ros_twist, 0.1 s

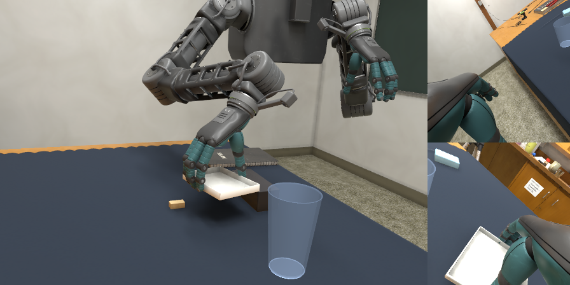R 547 -442 76, 0 0 -100, 26 -97 0, 91, tips 15 -12 123, 21 94 125, 4 95 125, -12 95 122. L 459 -31 231, 0 0 -100, -100 0 0, 96, tips 15 12 123, 21 -106 124, 4 -106 125, -13 -107 122. Base. Camera 1143 -697 316, -90 36 -25, 36 93 4

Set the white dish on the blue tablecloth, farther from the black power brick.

right_twist: {linear: {x: -0.016, y: -0.078, z: -0.001}, angular: {x: 0.00, y: 0.00, z: -0.09}}
right_gripper: {position: 0.077}
right_thumb: {thumb_x: 0.000, thumb_y: 0.000, thumb_z: 0.000}
right_index: {index_x: 0.000, index_y: 0.000, index_z: 0.000}
right_middle: {middle_x: 0.000, middle_y: 0.000, middle_z: 0.000}
right_ring: {ring_x: 0.000, ring_y: 0.000, ring_z: 0.000}
left_twist: {linear: {x: 0.000, y: 0.000, z: 0.000}, angular: {x: 0.00, y: 0.00, z: 0.00}}
left_gripper: {position: 0.096}
left_thumb: {thumb_x: 0.000, thumb_y: 0.000, thumb_z: 0.000}
left_index: {index_x: 0.000, index_y: 0.000, index_z: 0.000}
left_middle: {middle_x: 0.000, middle_y: 0.000, middle_z: 0.000}
left_ring: {ring_x: 0.000, ring_y: 0.000, ring_z: 0.000}
cmd_vel: {linear: {x: 0.000, y: 0.000}, angular: {z: 0.00}}
